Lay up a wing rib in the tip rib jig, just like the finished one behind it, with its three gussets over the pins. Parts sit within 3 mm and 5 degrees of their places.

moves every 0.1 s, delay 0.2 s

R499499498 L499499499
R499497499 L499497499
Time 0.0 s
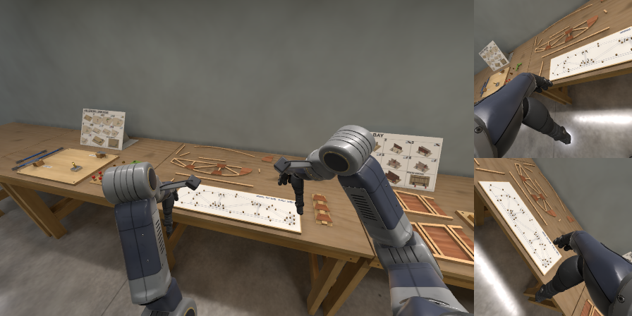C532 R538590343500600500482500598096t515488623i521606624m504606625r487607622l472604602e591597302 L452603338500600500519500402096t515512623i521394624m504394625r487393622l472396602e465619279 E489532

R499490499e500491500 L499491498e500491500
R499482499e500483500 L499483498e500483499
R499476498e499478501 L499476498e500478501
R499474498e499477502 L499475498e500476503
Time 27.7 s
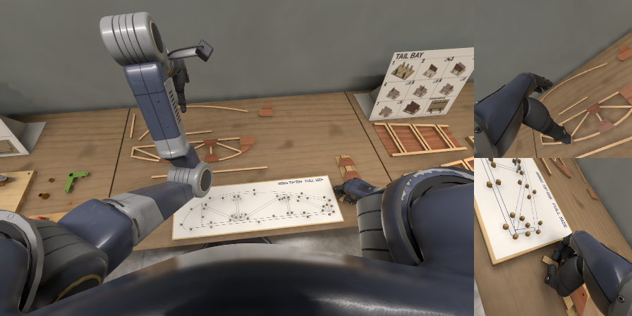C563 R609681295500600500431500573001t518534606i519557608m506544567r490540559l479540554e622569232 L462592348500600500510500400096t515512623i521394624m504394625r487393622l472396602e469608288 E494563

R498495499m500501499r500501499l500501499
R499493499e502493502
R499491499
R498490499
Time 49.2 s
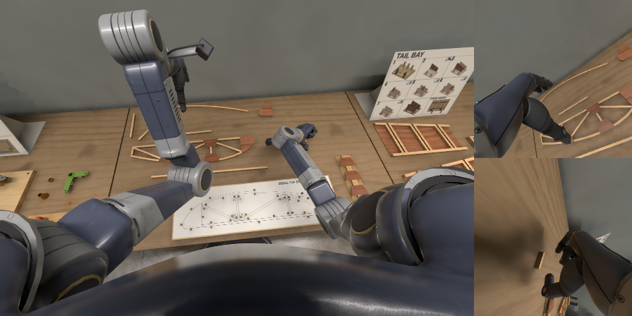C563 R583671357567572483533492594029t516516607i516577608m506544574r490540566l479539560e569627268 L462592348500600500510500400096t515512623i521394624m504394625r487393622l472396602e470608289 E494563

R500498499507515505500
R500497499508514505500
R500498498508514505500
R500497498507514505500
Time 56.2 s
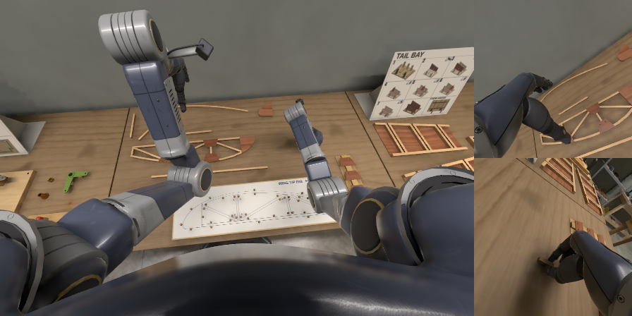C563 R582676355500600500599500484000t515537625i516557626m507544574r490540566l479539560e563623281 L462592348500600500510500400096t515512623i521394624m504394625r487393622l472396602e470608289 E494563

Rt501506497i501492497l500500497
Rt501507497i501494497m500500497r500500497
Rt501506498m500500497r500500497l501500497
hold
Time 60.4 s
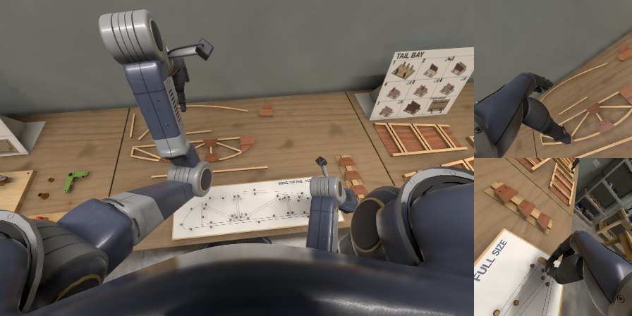C563 R591667284505600496600495503000t515537624i516555626m507544566r490542558l479541553e536618210 L462592348500600500510500400096t515512623i521394624m504394625r487393622l472396602e470608289 E494563

hold
hold
hold
hold
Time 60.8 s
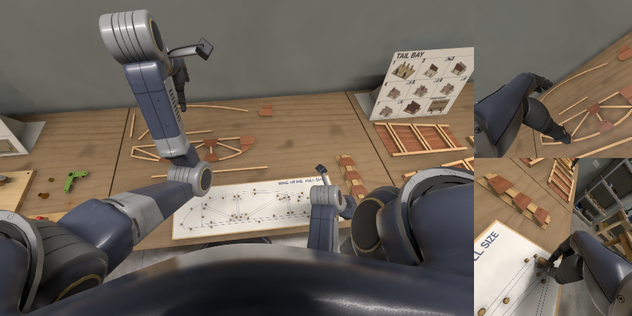C563 R591669282505600496600495503000t515537624i516555626m507544566r490542558l479541553e536616208 L462592348500600500510500400096t515512623i521394624m504394625r487393622l472396602e470608289 E494563

hold
R500500499
R500501499
R500502499
R500502498
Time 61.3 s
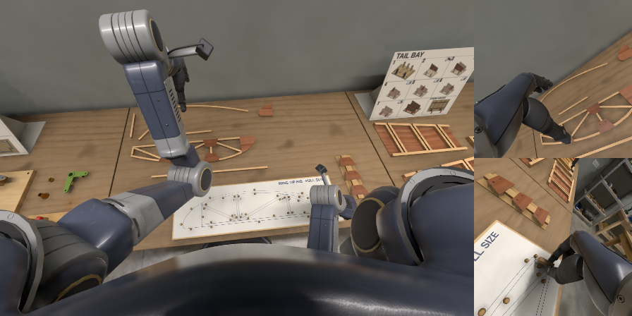C563 R591670282505600496600495503000t515537624i516555626m507544566r490542558l479541553e536616208 L462592348500600500510500400096t515512623i521394624m504394625r487393622l472396602e470608289 E494563

R500502498
R499502498
R499502499
hold
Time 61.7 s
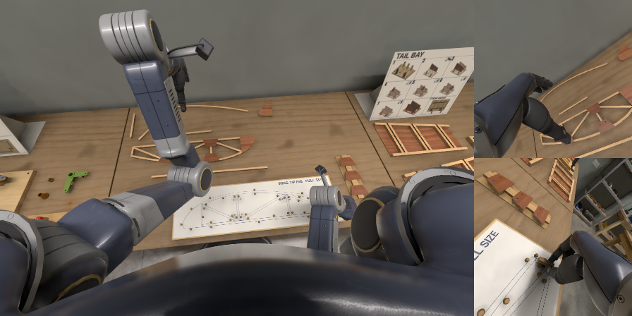C563 R591671282505600496600495503000t515537624i516555626m507544566r490542558l479541553e536616208 L462592348500600500510500400096t515512623i521394624m504394625r487393622l472396602e470608289 E494563

R500500500
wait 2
R500500499
R501500499
hold
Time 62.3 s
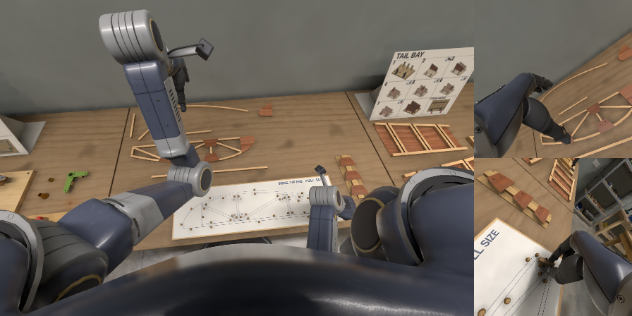C563 R591671282505600496600495503000t515537624i516555626m507544566r490542558l479541553e536616208 L462592348500600500510500400096t515512623i521394624m504394625r487393622l472396602e470608289 E494563

hold
hold
R499500500
hold
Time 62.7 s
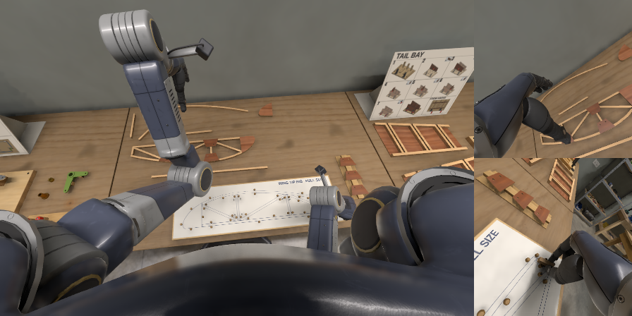C563 R592671282505600496600495503000t515537624i516555626m507544566r490542558l479541553e536616208 L462592348500600500510500400096t515512623i521394624m504394625r487393622l472396602e470608289 E494563

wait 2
Rt501503499i501497499
Rt500501500i500499500
Rt500498500i500501500
Rt500497500i500503500
Rt500496500i499504500
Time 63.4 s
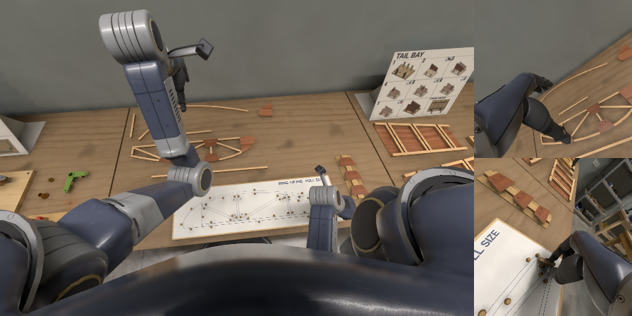C563 R591671282505600496600495503000t515537624i516556626m507544566r490542558l479541553e536617208 L462592348500600500510500400096t515512623i521394624m504394625r487393622l472396602e470608289 E494563

Ri499504500
Rt500499500i499503500
Ri500503500m500500502r500500502l500499502
Rt500499500m500498504l500500503
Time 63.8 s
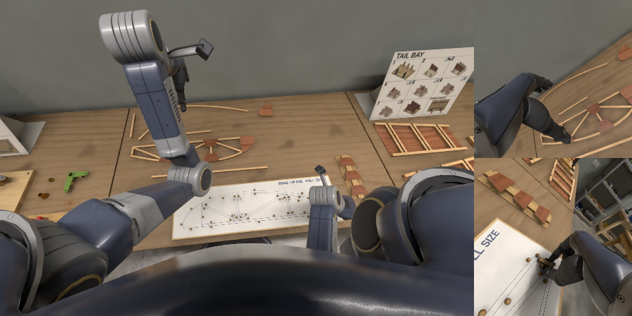C563 R591671282505600496600495503004t515533624i516560626m507544566r490542558l479541553e536617208 L462592348500600500510500400096t515512623i521394624m504394625r487393622l472396602e470608289 E494563

Rm500498504l500498505
Rm500499504r500500502
Rl501499503
Rm500500502r500500502
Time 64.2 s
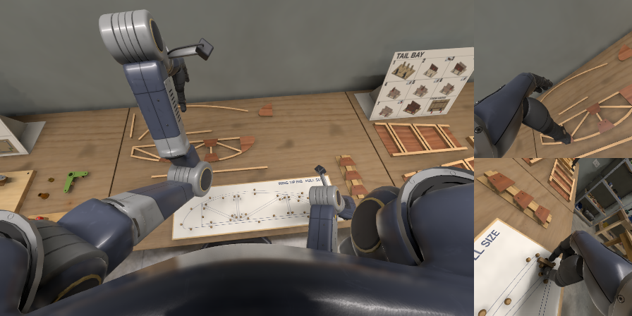C563 R591671282505600496600495503005t515532624i516562626m507542570r490542560l478540557e536617208 L462592348500600500510500400096t515512623i521394624m504394625r487393622l472396602e470608289 E494563

Rm500501502r500500502l500500501
Rl500500501
Rr500500502
Rm499501502 Li501500500r500508501l500501501
Li502500500m501500500r500538496l502520507
Rr500499501 Lm502500500r502562471l505552498
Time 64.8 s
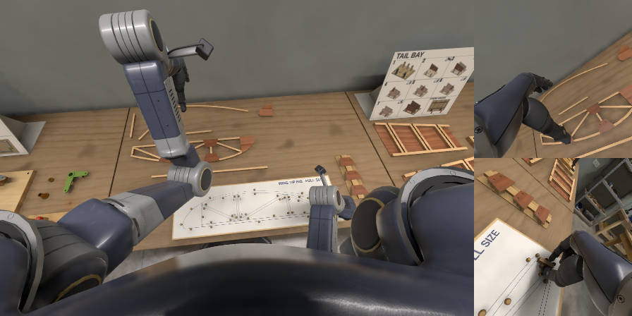C563 R591671282505600496600495503006t515532624i516562626m506543573r490541564l479539560e536617208 L462592348500600500510500400096t515512623i521394624m504394625r488395622l472396602e470608289 E494563

Li502500500r502552450l507561471
Rr500499501 Lr503524452l505539452
Ll502512465
Ll500499484
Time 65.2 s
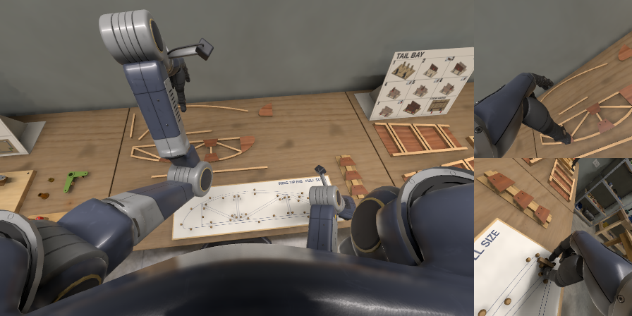C563 R591671282505600496600495503006t515532624i516562626m506544575r490540566l479539560e536617208 L462592348500600500510500400096t515512623i524395624m506394625r490460575l479462577e470608289 E494563

Ll500499496
R500495499 L500503497t500492501i500511501m500508500l500499497
R499488499 L500509495t500488501i500515501m500512500
R499477500500499500500 L501519492t500487501i500513500m500512500
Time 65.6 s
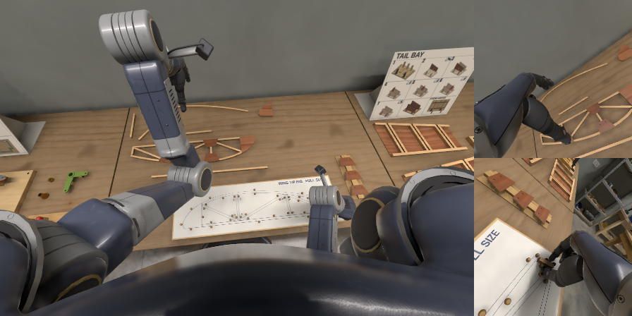C563 R591671282505600496600495503006t515532624i516562626m506544575r490540566l479539560e536617208 L462592348500600500510500400096t515510624i524398625m506396625r490460566l478461561e470608288 E494563

R500466502500498500500 L502530488t500488500i500511500m500512500
R505465511500494501500 L503537485t500487500i500512500m500512500
R511475523500489501500 L503538485t500488500i500512500m500512500
R514484531500485501500 L504538486t500488500i500512500m500512500
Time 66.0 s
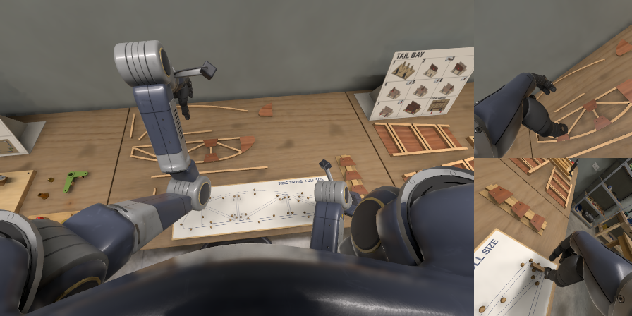C563 R592658285505600497600495508006t515532624i516562626m506544575r490540566l479539560e537618210 L463605344500600500510500400063t515493624i524416626m506413625r490460566l478461560e468618278 E494563

R514490534500484501500 L505537487t500490500i500512500m500512500
R513492534500484500500 L504537486t500491500i500511500m500512500
R512492534500483500500 L503538484t500491500i500506500m500511500
R512492533501483501500 L504539482t500492500i500503500m500505500
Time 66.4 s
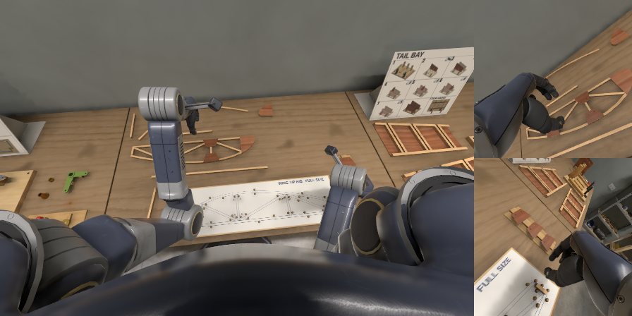C563 R598653299504600497595497531006t515532624i516562626m506544575r490540566l479539560e541625222 L465621338500600500510500400034t515480624i524432626m506428625r490460566l478461560e461627261 E494563

R513492532501484501500 L504538483t500496500m500503500
R514493532500484500500 L504538484t500500499i500502500
R513494531500484500500 L504539486t500495499i499504499m500504499r500499499l501500499
R512493531501484501500 L505540487500501500500t500498500i499500500m500501500r500499500l501500500
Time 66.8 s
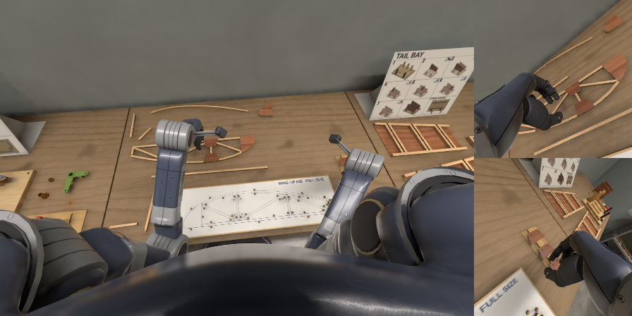C563 R604650315503600498584498554006t515532624i516562626m506544575r490540566l479539560e546630238 L467639331500600500510500400023t515473624i524435626m506435625r490460566l478461560e451631244 E494563

R512492532501484501500 L505540487t500496499i500502499m500502499r500500499
R512492533500483501500 L505540487t500501500i500498500m501499500r500500501
R513492533500483500500 L504539488
R513491533501484500500 L503533489
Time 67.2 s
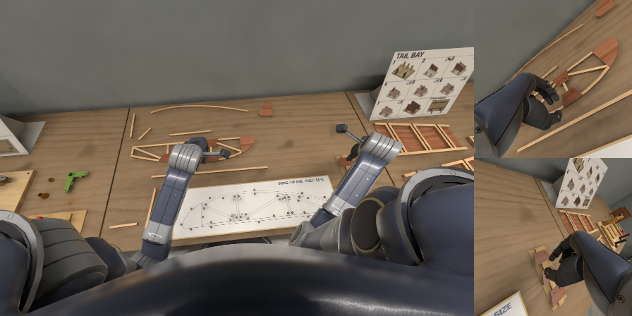C563 R610647329502600499568500573006t515532624i516562626m506544575r490540566l479539560e551631255 L469657326499600500509500400017t515470623i523437625m506437625r490460566l479461560e441631232 E494563

R513491533501484501500 L502523491t500501501
R512492533501484501500 L501512494
R511493531501484500500 L501504496
R509494526500487500500 L500500498
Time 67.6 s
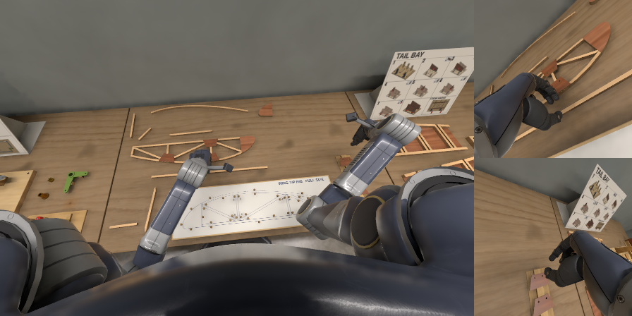C563 R616644345500600500548500588006t515532624i516562626m506544575r490540566l479539560e559628271 L470668322500600500509500400021t515472624i523435625m507436625r490460567l479461560e437630227 E494563

R507495518500491500500
R504496510501495500500
R500498503501498500500
R499499499
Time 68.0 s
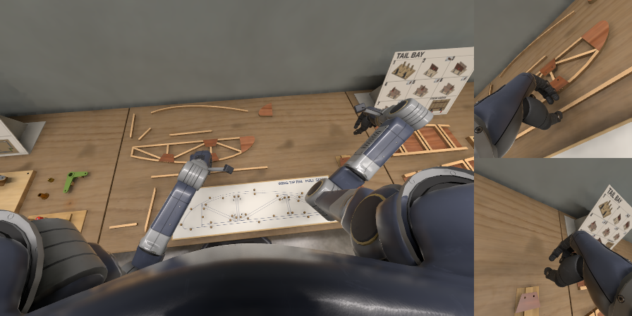C563 R619642354500600500534500594006t515532624i516562626m506544575r490540566l479539560e564624279 L470668322500600500509500400021t515472625i523435625m507436625r490460567l479461560e437629226 E494563

hold
hold
hold
hold
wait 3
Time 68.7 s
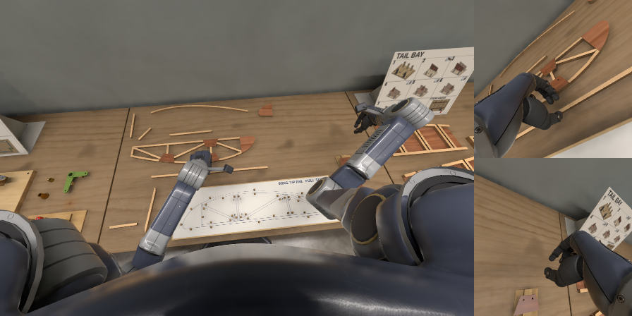C563 R619642354500600500534500594006t515532624i516562626m506544575r490540566l479539560e564624279 L470668322500600500509500400021t515472625i523435625m507436625r490460567l479461560e437630226 E494563

Re492498508
Re485496515
Re483494517
Re484493517
Re484491518
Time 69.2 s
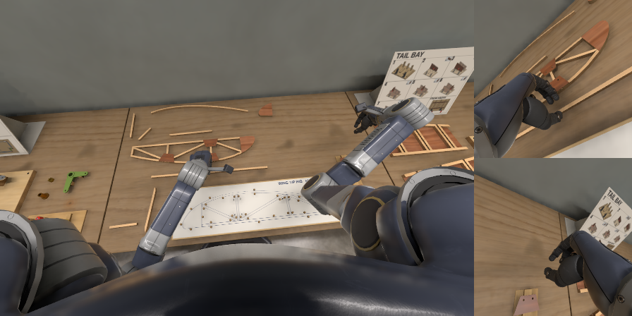C563 R619642354500600500534500594006t515532624i516562626m506544575r490540566l479539560e559623284 L470668322500600500509500400021t515472625i523435625m507436625r490460567l479461560e437630226 E494563

Re483490519
Re483488520
Re483486521
Re484483521
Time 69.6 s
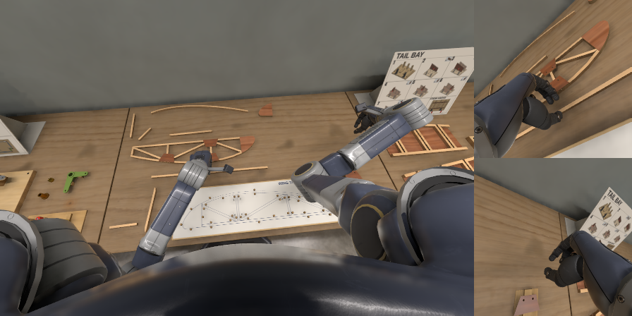C563 R619642354500600500534500594006t515532624i516562626m506544575r490540566l479539560e551618292 L470668322500600500509500400021t515472625i523435625m507436625r490460567l479461560e437630226 E494563

Re484481522
Re485479523
Re486476523
Re488473523
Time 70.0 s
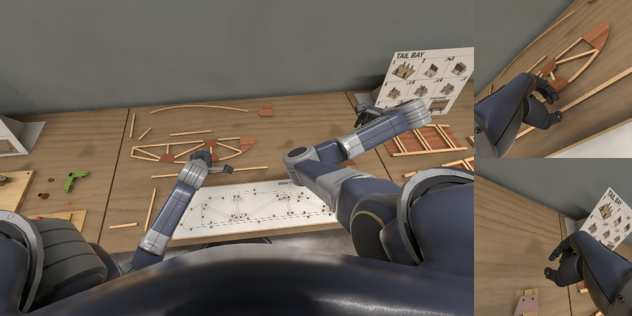C563 R619642354500600500534500594006t515532624i516562626m506544575r490540566l479539560e544610302 L470668322500600500509500400021t515472625i523435625m507436625r490460567l479461560e437629226 E494563

Re489471522
Re491469521
Re494472518
hold
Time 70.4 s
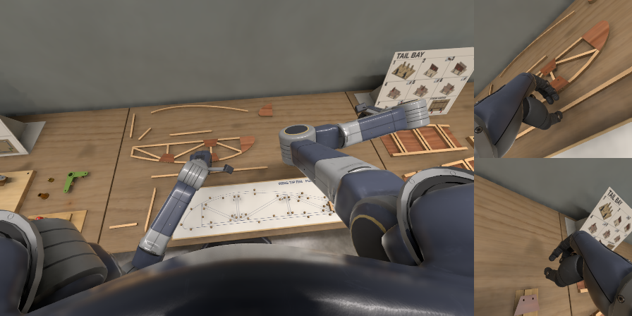C563 R619642354500600500534500594006t515532624i516562626m506544575r490540566l479539560e539598311 L470668322500600500509500400021t515472625i523435625m507436625r490460567l479461560e437630226 E494563

hold
hold
hold
L500502498
L500505497
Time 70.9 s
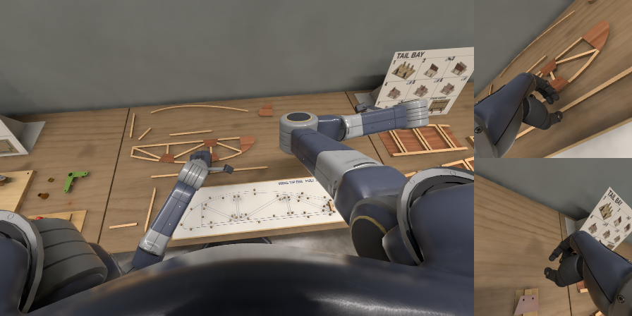C563 R619642354500600500533500594006t515532624i516562626m506544575r490540566l479539560e539594314 L470668322500600500509500400021t515472625i523435625m507436625r490460567l479461560e437629226 E494563

L500509498
L500511499501500499500
L499512498
L499512497
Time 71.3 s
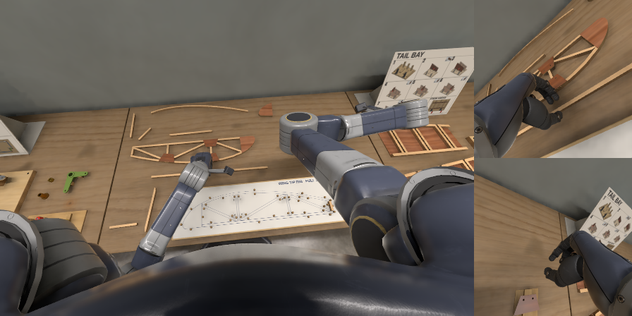C563 R619642354500600500534500594006t515532624i516562626m506544575r490540566l479539560e539594314 L470671321500600500509500400021t515472625i523435625m507436625r490460567l479461560e436629225 E494563

L499510498
L500506499
L500503499
hold
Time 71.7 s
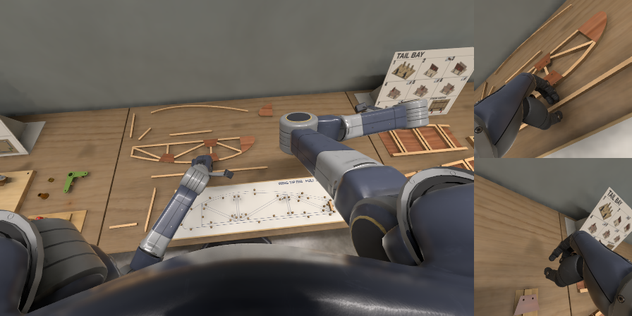C563 R619642354500600500534500594006t515532624i516562626m506544575r490540566l479539560e539594314 L470676321500600500509500400021t515472625i523435625m507436625r490460567l479461560e435629225 E494563

hold
L499499499
L500498500
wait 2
L499500499
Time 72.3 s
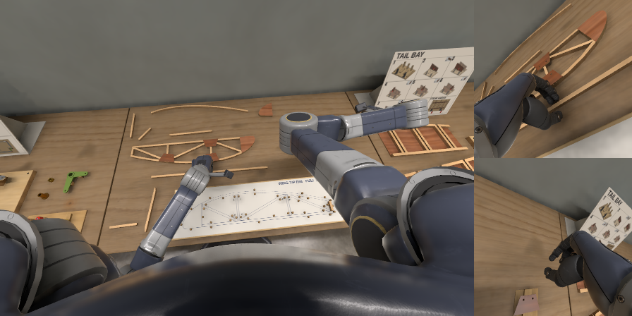C563 R619642354500600500534500594006t515532624i516562626m506544575r490540566l479539560e539594314 L470676321501600500509500400021t515471625i523435625m507436625r490460567l479461560e436629225 E494563

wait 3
Lt500494500i500504501m500504501
hold
Lt500494500i500505500m500505500
Lt500495499i500507499m500506499
Lt500495500i500507500m500506500
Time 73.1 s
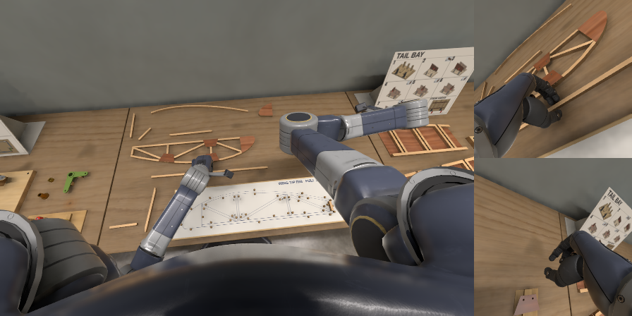C563 R619642354500600500534500594006t515532624i516562626m506544575r490540566l479539560e539594314 L470676321500600500509500400012t515466625i523439626m507439626r490460567l479461560e435629225 E494563

Lt500496500m500505500
Lt500498499i500501499m499501499r500500499
Lt501494497i499502498m499502498r500500498l500500498
Lt501491497i499503498m499503498r500500497
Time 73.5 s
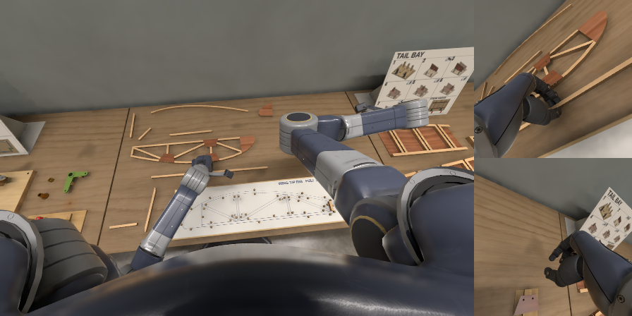C563 R619642354500600500534500594006t515532624i516562626m506544575r490540566l479539560e539594314 L470676321501600501509501400005t515464625i524444626m507444626r490460567l479461560e436629225 E494563

Lr500500497l500500497
Li500504499m500504498r500500497
Lr500500497l501500498
Li499505498r500500497l501499498
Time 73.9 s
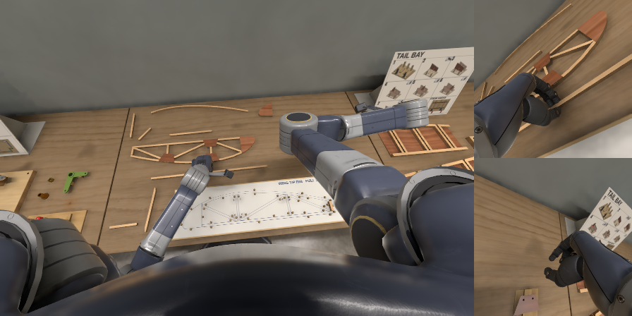C563 R619642354500600500534500594006t515532624i516562626m506544575r490540566l479539560e539594314 L470676321500600500509500400004t515463624i523443625m506444625r490460563l479461557e436629225 E494563

Lr500500497l500499498
hold
L499496499r499499497l500500498
L499490500
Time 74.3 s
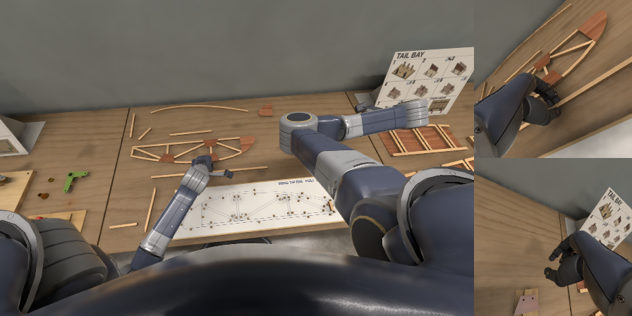C563 R619642354500600500534500594006t515532624i516562626m506544575r490540566l479539560e539594314 L470676321500600500509500400004t515463624i523444625m506444625r491460560l479460554e435629225 E494563

L499482499l500499498
L500471499
L503466496r500499499l500499498
L509468490
